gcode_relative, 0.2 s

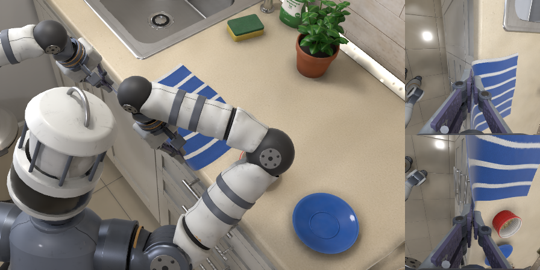R 284 -197 103, 13 -31 -94, 74 -60 30, 1. L 459 11 102, 33 -31 -89, 63 -63 45, 2. Camera -342 -306 1048, 58 5 -81, 14 -99 4

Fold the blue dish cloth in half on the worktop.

T1 G91 G1 X21.9 Y-20.4 Z9.6 A2.7 B1.0 C0.1 S0.0
T2 G91 G1 X23.4 Y-20.6 Z9.7 A1.5 B0.5 C-0.2 S0.3
